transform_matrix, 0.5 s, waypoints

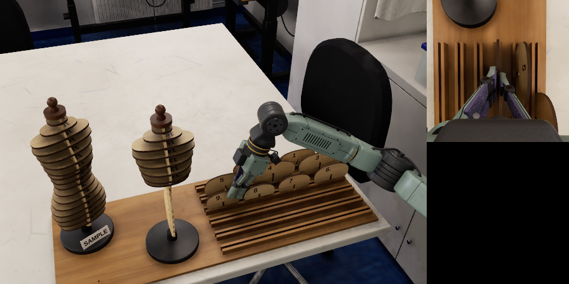R 389 645 67, -20 32 -93, 85 52 0, 4. Base. Camera -487 493 950, 76 18 -62, 23 -97 0
matrix: -0.482 0.854 -0.197 0.389 0.790 0.521 0.323 0.645 0.378 0.001 -0.926 0.067; gripper: 0.004
base: 0.000 0.000 0.000

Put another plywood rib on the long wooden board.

matrix: -0.483 0.854 -0.196 0.389 0.790 0.521 0.324 0.645 0.379 0.002 -0.925 0.066; gripper: 0.019
